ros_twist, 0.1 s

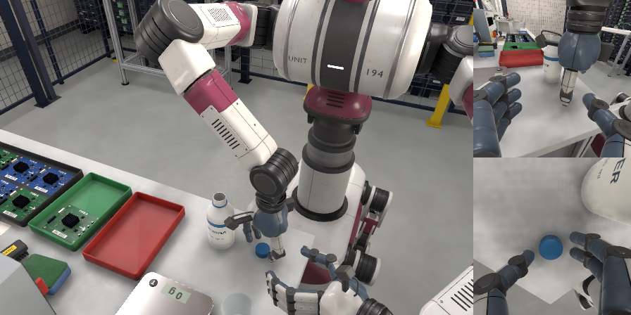R 466 -47 27, -4 -5 -100, -64 -76 6, 47, tips 0 -33 145, 23 32 146, 0 32 146, -23 103 129. L 550 38 99, -34 -92 -18, -94 34 0, 83, tips 0 51 145, 23 -50 147, 0 -50 147, -23 -50 147. Camera 949 112 697, -70 -33 -63, -42 91 -1

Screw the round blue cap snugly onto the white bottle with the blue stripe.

right_twist: {linear: {x: 0.001, y: 0.001, z: -0.022}, angular: {x: 0.00, y: 0.00, z: 0.00}}
right_gripper: {position: 0.044}
right_thumb: {thumb_x: 0.000, thumb_y: 0.029, thumb_z: -0.001}
right_index: {index_x: 0.000, index_y: -0.022, index_z: 0.000}
right_middle: {middle_x: 0.000, middle_y: -0.022, middle_z: 0.000}
right_ring: {ring_x: 0.000, ring_y: 0.000, ring_z: 0.000}
left_twist: {linear: {x: 0.000, y: 0.000, z: 0.000}, angular: {x: 0.00, y: 0.00, z: 0.00}}
left_gripper: {position: 0.084}
left_thumb: {thumb_x: 0.000, thumb_y: 0.000, thumb_z: 0.000}
left_index: {index_x: 0.000, index_y: 0.000, index_z: 0.000}
left_middle: {middle_x: 0.000, middle_y: 0.000, middle_z: 0.000}
left_ring: {ring_x: 0.000, ring_y: 0.000, ring_z: 0.000}
